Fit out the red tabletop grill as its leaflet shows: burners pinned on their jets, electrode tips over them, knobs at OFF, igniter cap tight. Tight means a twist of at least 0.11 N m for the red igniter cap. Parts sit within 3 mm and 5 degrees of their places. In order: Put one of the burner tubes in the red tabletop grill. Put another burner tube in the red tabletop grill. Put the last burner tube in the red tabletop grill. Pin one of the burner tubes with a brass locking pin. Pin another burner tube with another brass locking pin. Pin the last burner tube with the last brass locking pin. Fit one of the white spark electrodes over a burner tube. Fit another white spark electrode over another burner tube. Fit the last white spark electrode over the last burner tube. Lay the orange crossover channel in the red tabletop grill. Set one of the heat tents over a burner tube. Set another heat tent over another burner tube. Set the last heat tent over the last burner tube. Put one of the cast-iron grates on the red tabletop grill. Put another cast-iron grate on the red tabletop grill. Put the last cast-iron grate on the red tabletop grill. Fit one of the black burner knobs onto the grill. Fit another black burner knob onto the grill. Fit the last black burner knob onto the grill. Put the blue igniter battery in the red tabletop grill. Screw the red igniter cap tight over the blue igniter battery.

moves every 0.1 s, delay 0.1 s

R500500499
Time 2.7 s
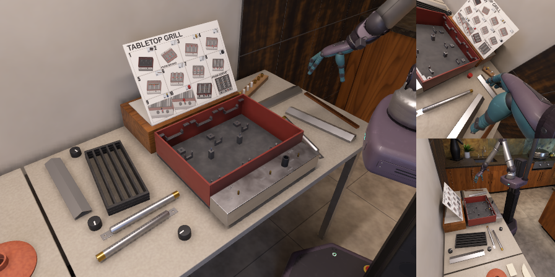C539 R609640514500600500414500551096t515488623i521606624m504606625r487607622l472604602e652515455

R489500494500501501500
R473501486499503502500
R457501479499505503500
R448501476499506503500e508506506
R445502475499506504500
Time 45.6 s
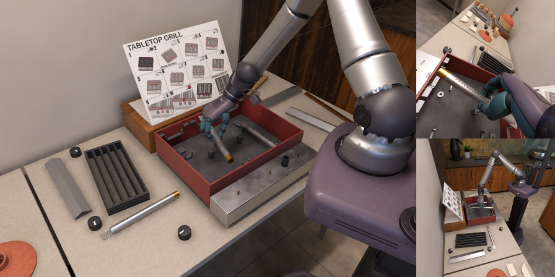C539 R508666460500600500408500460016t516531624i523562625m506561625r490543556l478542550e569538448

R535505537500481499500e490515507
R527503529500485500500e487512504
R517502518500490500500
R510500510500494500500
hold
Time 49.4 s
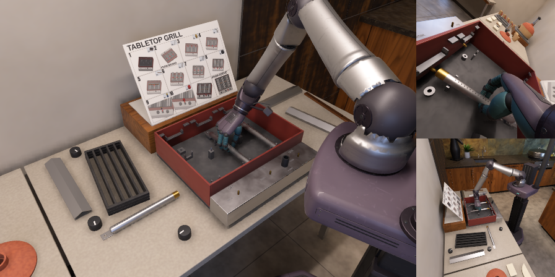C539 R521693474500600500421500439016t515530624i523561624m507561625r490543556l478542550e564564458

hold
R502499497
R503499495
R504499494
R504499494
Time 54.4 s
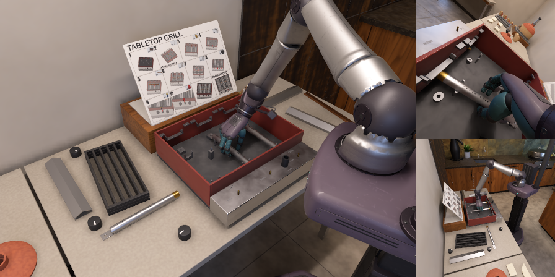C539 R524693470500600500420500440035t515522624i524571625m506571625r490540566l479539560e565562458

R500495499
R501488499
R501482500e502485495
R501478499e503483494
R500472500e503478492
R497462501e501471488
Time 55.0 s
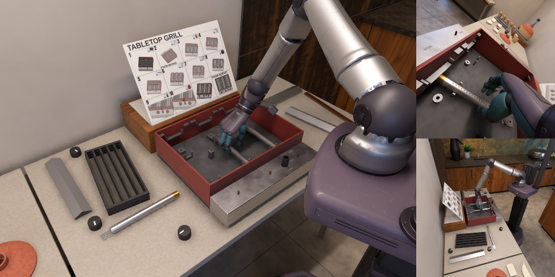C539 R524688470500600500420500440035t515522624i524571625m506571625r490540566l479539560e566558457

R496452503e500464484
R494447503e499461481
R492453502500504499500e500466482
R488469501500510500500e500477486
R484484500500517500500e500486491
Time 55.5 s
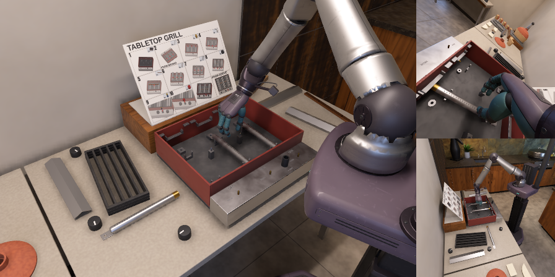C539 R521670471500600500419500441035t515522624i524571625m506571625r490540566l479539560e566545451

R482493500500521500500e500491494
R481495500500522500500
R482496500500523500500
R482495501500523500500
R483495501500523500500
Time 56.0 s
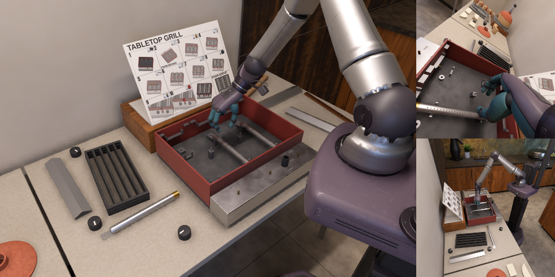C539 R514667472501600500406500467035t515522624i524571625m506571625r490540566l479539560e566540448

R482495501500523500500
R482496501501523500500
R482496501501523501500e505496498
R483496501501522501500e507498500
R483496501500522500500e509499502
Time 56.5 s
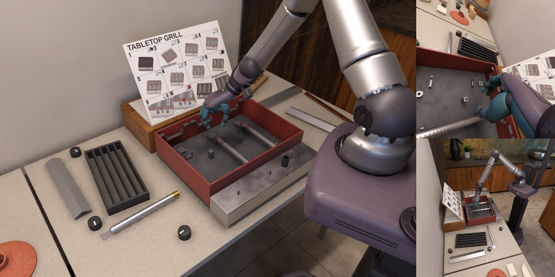C539 R506665473500600500400500498035t515522624i524571625m506571625r490540566l479539560e566537446

R482496501500523500500e510501504
R482496501500523500500e518507510
R483498498500521500500
R484497499500520500500
R484495500500521500500
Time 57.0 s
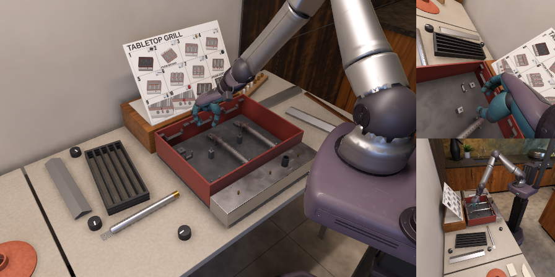C539 R499664473500600500404500529035t515522624i524571625m506571625r490540566l479539560e572539448

R483492502501522500500
R482491503501523501500
R482493502501522501500
R485495501501519501500
R489496501501515500500
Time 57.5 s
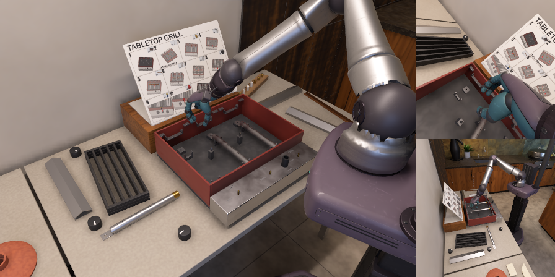C539 R492662474500600499419501558035t515522624i524571625m506571625r490540566l479539560e586555459

R493497500501510500500
hold
hold
R500499499
hold
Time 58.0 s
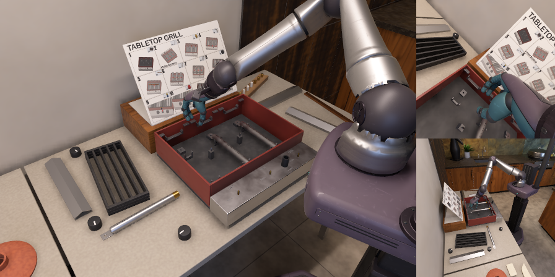C539 R490661474500600500424500565035t515522624i524571625m506571625r490540566l479539560e584557459

hold
R492501484500501500500
R483502470500503500500
R475503457500504500500
R472502454500504500500e468513501
R471502453500504500500e465513499
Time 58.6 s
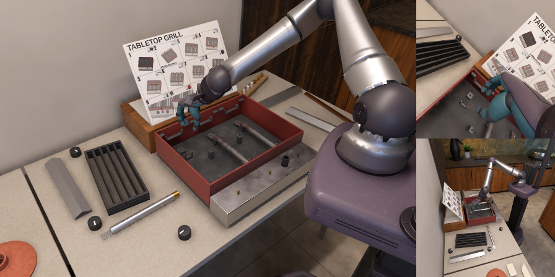C539 R484662465500600500426500567035t515522624i524571625m506571625r490540566l479539560e579558459

R471501452500504500500e462513497
R471501453501504500500
R472501453500504500500
R472501453500504500500
R473502453500504500500t500502500
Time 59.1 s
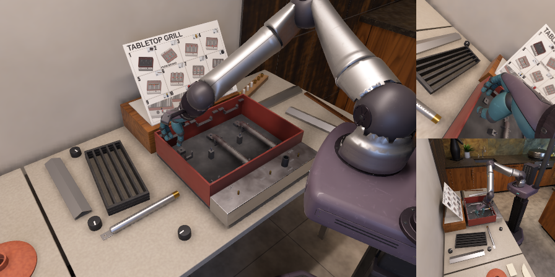C539 R471663445500600500430500572035t515522624i524571625m506571625r490540566l479539560e561564457

R473502453500504500500t500501500i500499500m500499500e456513486
R474505453500504500500e456516484
R476516456500504500500e457523483
R479530459500504500500e456530482
R481540462500504500500e457536480
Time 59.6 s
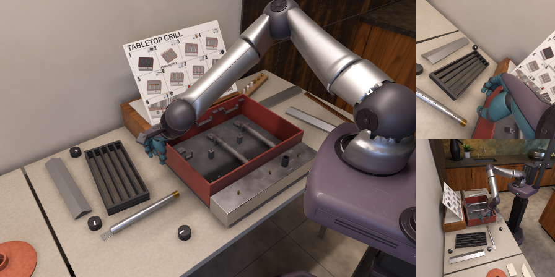C539 R460668427501600500435501576033t515523624i524571625m506571625r490540566l479539560e543571451

R482543463500504500500e459537478
R482544464500503501500e462540476
R482543465501503501500e464539474
R485537469500503501500
R489529475
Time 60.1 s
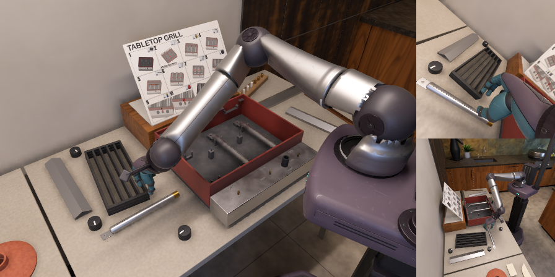C539 R453684414500600500438500578032t515523624i524570625m506570625r490540566l479539560e531583444

R494519483500502500500
R497511490
hold
hold
hold
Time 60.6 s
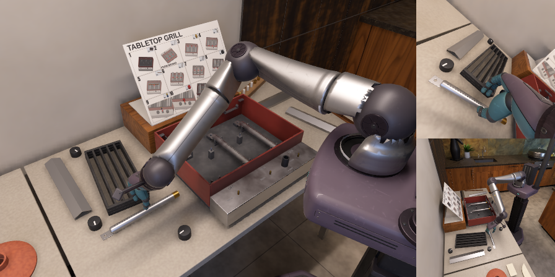C539 R450691408500600500440500580032t515523624i524570625m506570625r490540566l479539560e524590438

hold
hold
hold
R501499501
hold
R502499501
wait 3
R501505500
R501511500
R502517500
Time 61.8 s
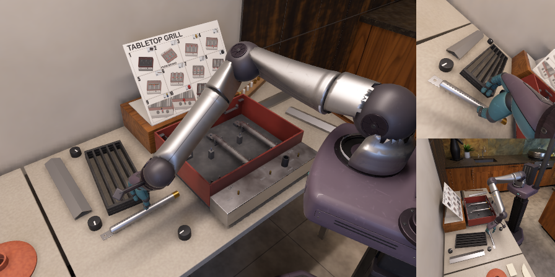C539 R451692409500600500440500580032t515523624i524570625m506570625r490540566l479539560e524591438

R502519500
R503520500
R502520500e499517497
R502517500
R502513500
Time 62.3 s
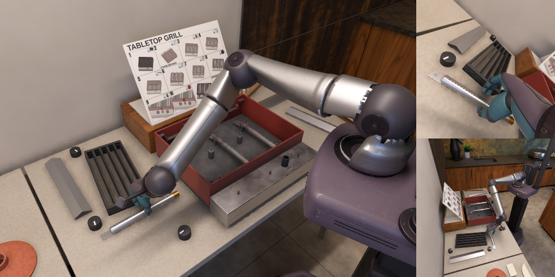C539 R451699408500600500440500580032t515523624i524570625m506570625r490540566l479539560e523595437

R501508501m500501500
R501505501
hold
Rm500504501
Rm501505501
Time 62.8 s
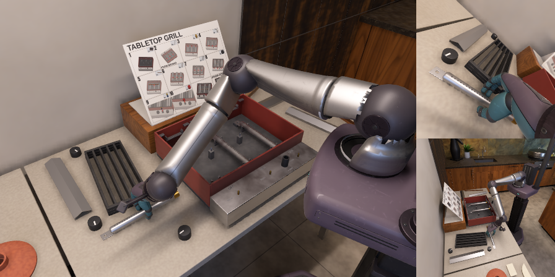C539 R451702408500600500439500580031t515523624i524570625m506568624r490540566l479539560e523598436

hold
Rm501506501
Rm500506502
Rt500505500i500496500m500498501
Rm500497501
Rt500505500i500496500m500495500
Rt500505500i500496500m500495500
Rt500505500i500496500m500501500
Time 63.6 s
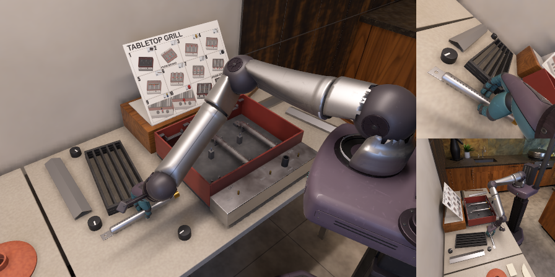C539 R451702409500600500440500580022t515529625i524566625m507564626r490540566l479539560e523598436

Ri500495500
Rt500499499i500495500
Rt501511497i499495499m499493498r500500499l500501499
Rt502523492i498490496m499487495r500500497l500500497
Rt503533487i497487495m499484494
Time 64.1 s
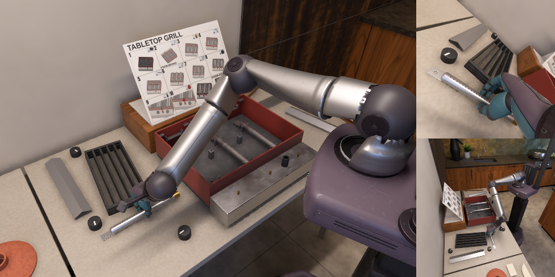C539 R451702408500600500440500580018t515530624i524563626m506563625r490540566l479539559e523598436

Rt503531487i497487495r500500497l501500497
Ri498486495r500500497l501501497
R501498500m499485493r500500497
R501494500r500500497l500500498
R500490500r500500497l500500498
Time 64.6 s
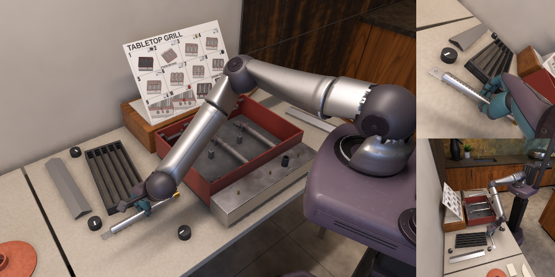C539 R451702408500600500440500580016t515532624i524563625m505563625r490540561l479540555e523598436

R500485500
R501482500r500501497l500501498
R502472500
R504462500e506477508
R505455499r499501499l500501499e507473509
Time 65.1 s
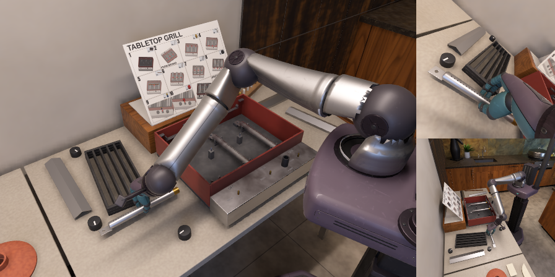C539 R451694408500600500440500580016t515532624i524563625m505563625r491541557l479541552e524592438

R506452500
R505452500
R505451500r500501499
R505451500e510470506
R506453501500501500500e511473506
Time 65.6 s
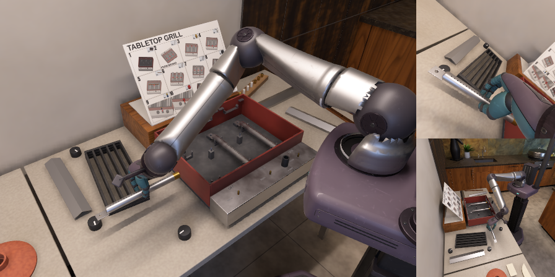C539 R453677408500600500440500580016t515532624i524563625m505563625r490542556l478541551e527582441

R511466506500507500500
R517480514500514500500
R522491520500519500500
R524495522500522500500
R524496523500523500500e509501508
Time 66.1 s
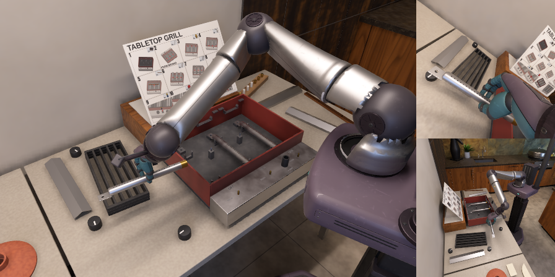C539 R459666413500600500455500589016t515532624i524563625m505563625r490542556l478541551e532574444

R524496524500523500500e509502508
R524496524500523499500e509503508
R524496524500523499500e510501508
R524496523500523499500e509502507
R523497523500522500500i497485494r500501500e510502507
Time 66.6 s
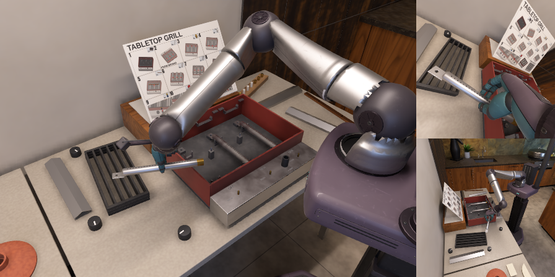C539 R468665423500600500485500599016t515532624i524563625m505563625r490542556l478541551e536574447

R523497523500522500500e510502507
R522497523501522500500e510502507
R520498522500523500500e509504507
R519500521500522500500t502529488e507505506
R518501521500522500500e507506506
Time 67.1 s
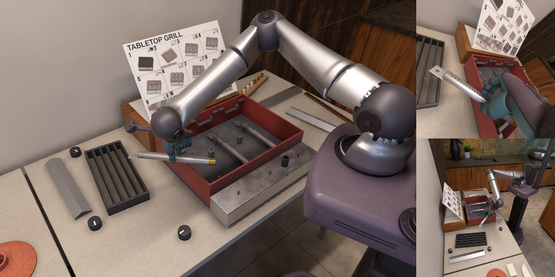C539 R476664432500600500517500599016t515532624i523563625m505563625r490543556l478541551e540575450

R519502521500522500500e508506506
R519502521500522500500e509507506
R519502521500521500500e509507506
R518502521500521499500e509507506
R518502520500521499500e509507506
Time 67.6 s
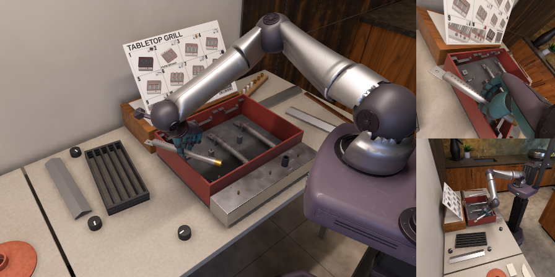C539 R483665439500600500543500591016t515532624i523563625m505563625r490543556l478541551e543577452

R518503520500522499500
R518503520500522500500e507500504
R518502521501522500500e505494502
R517502520501521500500e505494502
R515501517500518500500
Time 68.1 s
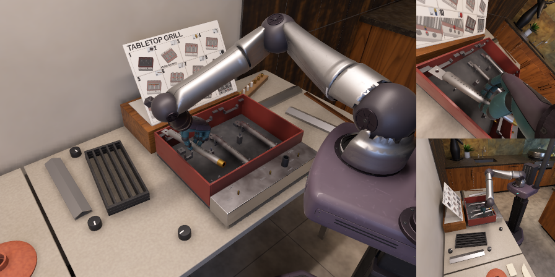C539 R490667448500600500570500572016t515532624i523563625m505563625r490543556l478541551e547577454

R512501514500514500500
R508501509500509500500
R505500505500506500500
R503500502
hold
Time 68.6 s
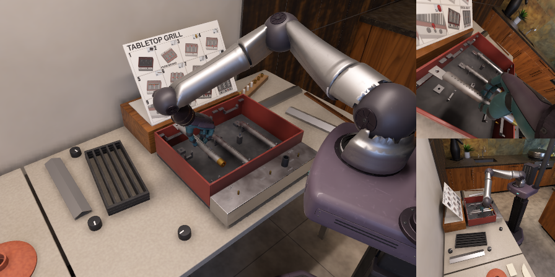C539 R494668452500600500579500561016t515532624i523563625m505563625r490543556l478541551e549578455

hold
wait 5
R501507499500499500500
R501515499t501529488
R501522499499498500500
R501523500e497517500
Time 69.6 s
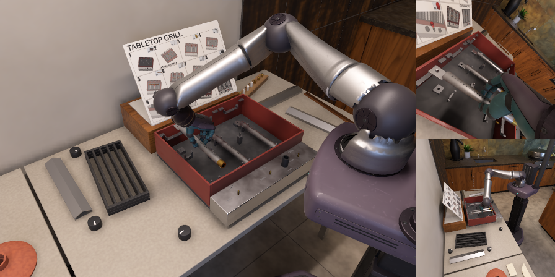C539 R494671452500600500579500561016t514532624i523563625m505563625r490543556l478541551e548580455

R501522499
R501521499
R501520499
R501520500
R501520500
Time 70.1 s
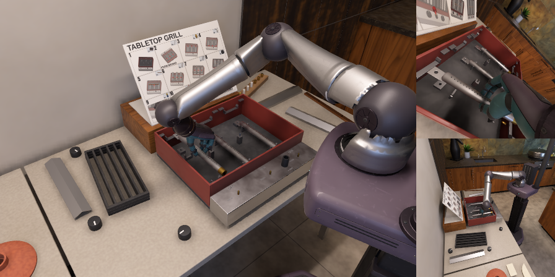C539 R494679452500600499578500562016t514532624i523563625m505563625r490543556l478541551e547585455

R501520500500500501500
R501517500e499513499
R501513500
R501508499
R501505500
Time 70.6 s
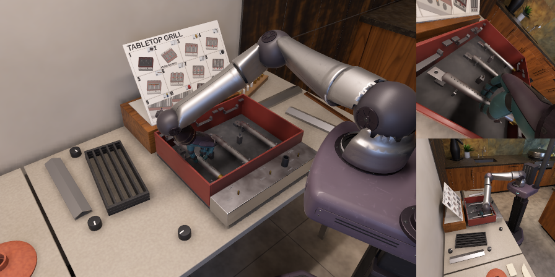C539 R494687452500600499578501562016t514532624i523563625m505563625r490543556l478541551e546590454

hold
hold
hold
hold
R500500500500501500500
R500502501500503500500
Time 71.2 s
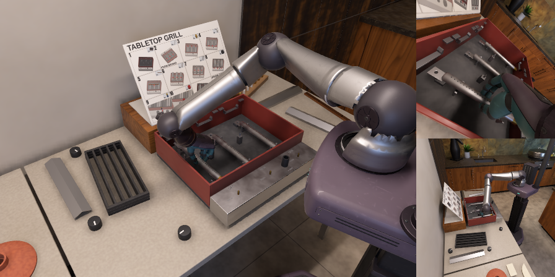C539 R494689452500600499578501562016t514532624i523563625m505563625r490543556l478541551e546590454

R500504501
R500506500
R500507500
R501508500
R501507500
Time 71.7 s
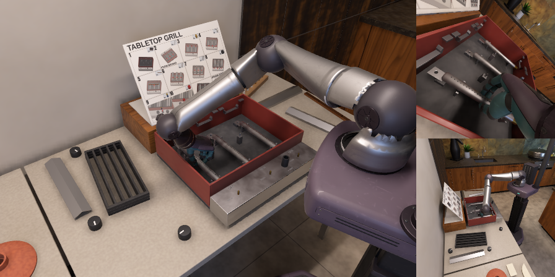C539 R493691453500600499580501560016t514532624i523563625m505563625r490543556l478541551e545592454

R501505500
R501503500
hold
hold
hold
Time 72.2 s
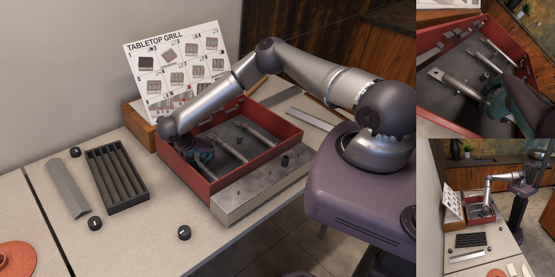C539 R493693453500600499580501560016t514532624i523563625m505563625r490543556l478541551e544593453

R502499498
R503499497
R505499495
R505499495
R505499495
R504499495
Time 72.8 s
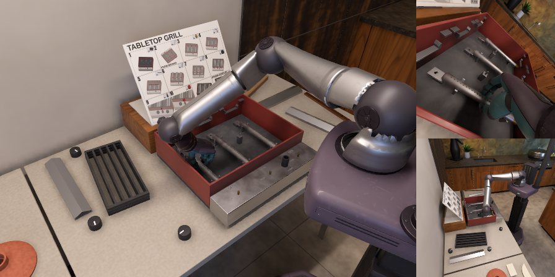C539 R494693452500600499580501560016t514532624i523563625m505563625r490543556l478541551e545593453

R504499494
R504499494t503529488i498484494m501485493
R504499495e502503501
R504499496
hold
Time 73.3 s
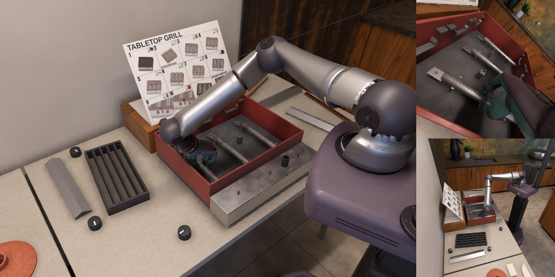C539 R496693450500600499580501560016t515532624i524562625m507563625r490543556l478541551e545593454

hold
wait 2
R502500499
R502500498
hold
hold
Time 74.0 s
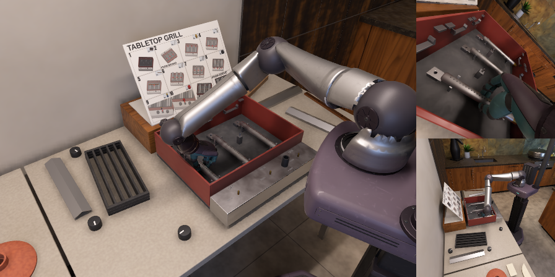C539 R496693449500600499580501560016t515532624i524562625m508563625r490543556l478541551e546593454

hold
R501500499t502522492i498488496m498489496
Rt501508498i499496499m499496499
Rt500499500i500501500m500501500
Rt500497500i500503500m501503500
Rt500496500i500505500m501505500
Rt500491500i500510500m500508500r500498503l500500503
Rt500493500i500507500m499506500r500497504l500499503
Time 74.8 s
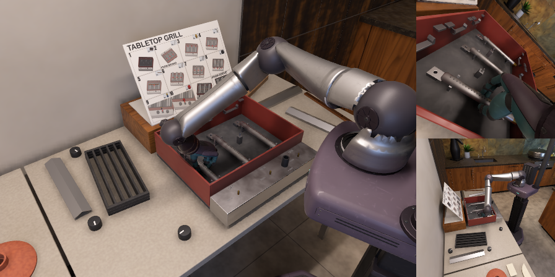C539 R497693449500600499580501560023t515528624i524566625m508566625r490543556l478541551e546593454

Ri500503500r500498507l501498506
Rt500499500l500498504
Rr500500504l500500503
Rl500500502
Rr500500502
